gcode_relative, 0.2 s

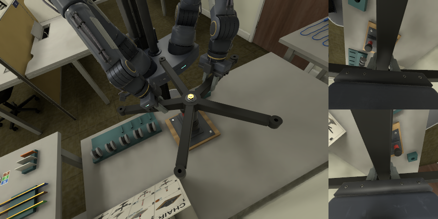R 408 -224 941, 22 37 -90, -87 49 -1, 32. L 451 -20 941, 4 -26 -96, 99 11 1, 32. Base. Camera 756 -364 1426, -56 22 -80, 57 80 -18

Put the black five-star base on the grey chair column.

T1 G91 G1 X0.5 Y0.0 Z-1.1 A0.2 B0.1 C-0.1 S57.9
T2 G91 G1 X0.0 Y-0.6 Z1.7 A0.1 B0.3 C-0.2 S0.0
